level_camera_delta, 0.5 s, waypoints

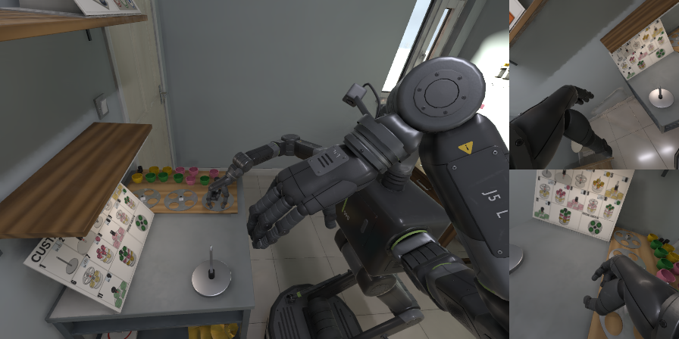R -102 709 747, 2 91 -40, -100 0 -6, 21, tips 15 22 124, 15 72 125, 6 44 74, -9 40 66, -22 39 60. L 81 254 239, 0 100 0, 99 0 16, 96, tips 15 12 123, 21 -106 124, 4 -106 125, -13 -107 122, -28 -104 102. Base. Camera 783, 5 56 83, 100 -9 0

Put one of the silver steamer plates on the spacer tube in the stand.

R490506612500497500501t500501500i500499500m500500500r500500500l500500500 L500500501500500500500
